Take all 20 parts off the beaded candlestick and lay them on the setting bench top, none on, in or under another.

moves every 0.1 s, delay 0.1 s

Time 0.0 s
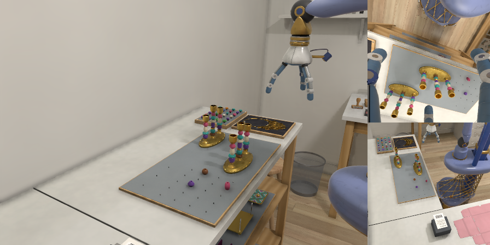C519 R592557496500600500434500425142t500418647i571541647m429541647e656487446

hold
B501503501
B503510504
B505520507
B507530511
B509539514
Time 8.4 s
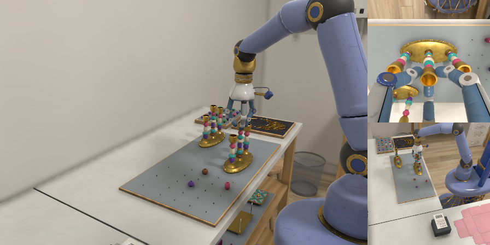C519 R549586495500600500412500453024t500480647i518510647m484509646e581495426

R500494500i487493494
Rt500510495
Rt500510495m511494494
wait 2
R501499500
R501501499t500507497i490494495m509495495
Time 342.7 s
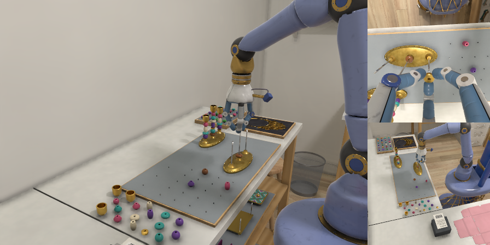C519 R542584476500600501409500457014t500486647i513508646m487507647e588490416

R477504452499503500500
R477506452499504500500
R477507451499504500500
R477508452499503500500
R477509452499503501500
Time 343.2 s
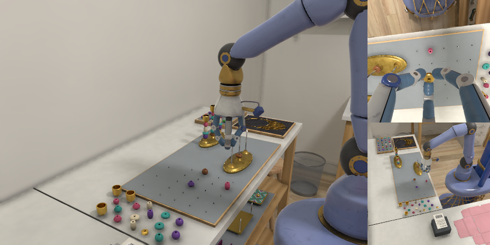C519 R531587450501600501407501464014t500486647i513508646m487507647e590489407

R477510452499504501500
R477511453500504501500
R477514453499503500500
R477516454499503500500
R478518455499503500500
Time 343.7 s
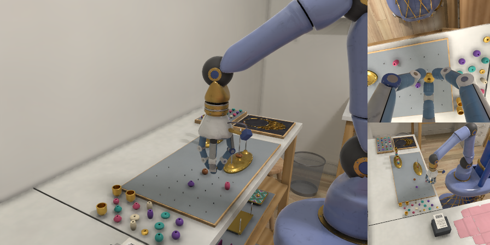C519 R519593424500600501405501470014t500486647i513508646m487507647e586489405

R479520456499503501500i494496497m507497496
R482523461499502501500
R485526468
R488526475499501501500
R491525482
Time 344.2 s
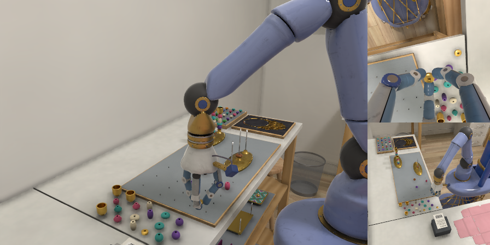C519 R509604402501600501403501474014t500486647i513507646m488508646e573493405

R495523490
R498520495i493498497m506496497
R500517499
R500515500
R500515501
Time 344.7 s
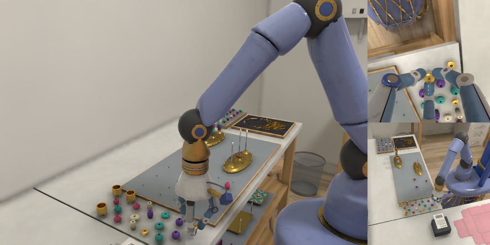C519 R506616396500600500403500475014t500486646i513508646m488508646e564497406

R500514501
R500511500
R500508499
hold
hold
